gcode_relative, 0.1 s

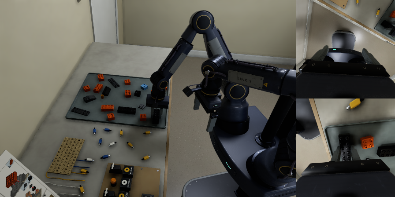R 394 -308 23, 1 0 -100, 93 -36 1, 31. L 308 -21 264, 0 0 -100, 0 -100 0, 110. Base. Camera 701 572 906, -22 -74 -64, -97 25 4

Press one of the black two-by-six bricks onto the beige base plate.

T1 G91 G1 X-0.4 Y-0.1 Z5.5 A0.0 B0.0 C0.0 S0.4
